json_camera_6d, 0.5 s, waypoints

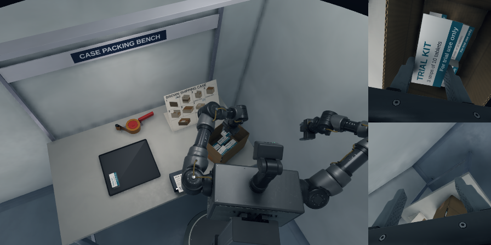R 708 57 1510, 2 20 98, -10 98 -20, 80. L 287 68 1699, -13 44 89, 66 71 -25, 46. Base. Camera 1649, 2 -55 -83
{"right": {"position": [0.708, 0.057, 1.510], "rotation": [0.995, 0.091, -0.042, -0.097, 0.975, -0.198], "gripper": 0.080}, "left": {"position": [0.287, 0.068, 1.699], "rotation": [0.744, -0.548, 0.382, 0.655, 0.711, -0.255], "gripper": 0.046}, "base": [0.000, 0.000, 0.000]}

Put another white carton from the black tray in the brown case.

{"right": {"position": [0.708, 0.057, 1.510], "rotation": [0.995, 0.091, -0.042, -0.097, 0.975, -0.198], "gripper": 0.080}, "left": {"position": [0.276, 0.117, 1.792], "rotation": [0.744, -0.550, 0.379, 0.655, 0.712, -0.253], "gripper": 0.038}, "base": [0.000, 0.000, 0.000]}
